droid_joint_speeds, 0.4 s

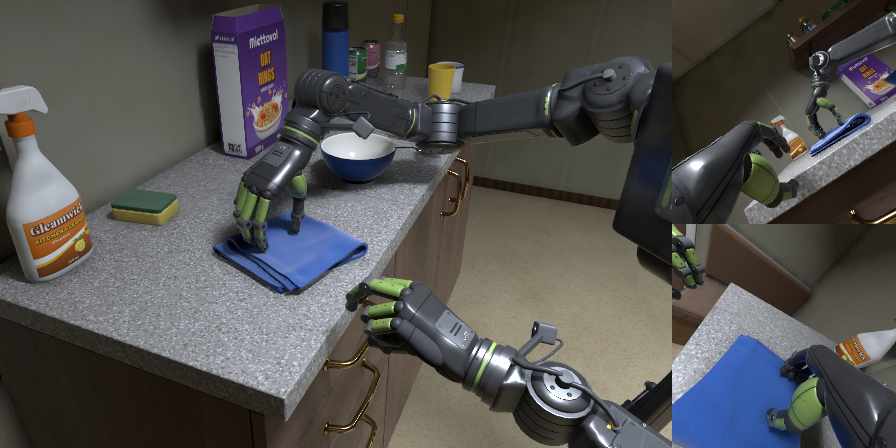R joints 44 59 -25 96 72 -75 -7, 531 -354 37, 4 1 -100, 90 44 4, 54, tips 15 13 124, 21 81 125, 4 82 125, -12 79 122, -28 81 109. L joints 37 22 -64 103 -42 -12 83, 483 -126 26, 52 -71 -48, -29 39 -88, 39, tips 14 -20 124, 24 -74 125, 6 -74 125, -10 -40 66, -21 -39 59. Torso joints 351. Camera 709 340 453, -32 -81 -49, -93 36 0

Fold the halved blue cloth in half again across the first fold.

[0.18, -0.04, -0.06, 0.17, -0.43, -0.23, 0.83, 0.49, 0.000, -0.008, 0.000, 0.000, 0.001, 0.000, 0.000, -0.001, 0.000, 0.000, 0.007, 0.000, 0.000, 0.007, 0.000, -0.01, 0.00, 0.01, 0.00, 0.00, 0.01, 0.00, 0.59, 0.000, 0.000, 0.000, 0.000, 0.000, 0.000, 0.000, 0.000, 0.000, 0.000, 0.000, 0.000, 0.000, 0.000, 0.000, 0.000]
